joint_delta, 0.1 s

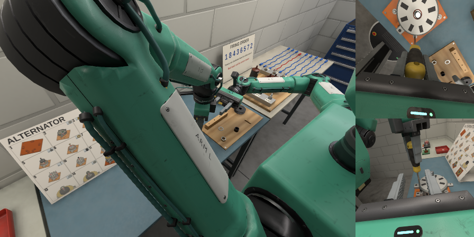R joints 67 58 -75 121 -20 41 96, 435 -64 238, -21 98 -5, 98 21 0, 42. L joints 146 16 -129 122 -44 56 116, 411 50 240, -1 -1 -100, 71 -71 0, 31. Torso joints 637. Base. Camera 112 369 700, 57 -41 -71, -58 -82 1

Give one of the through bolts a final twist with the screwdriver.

R501500500500500500501500 L477511518501473514474469 B500500500
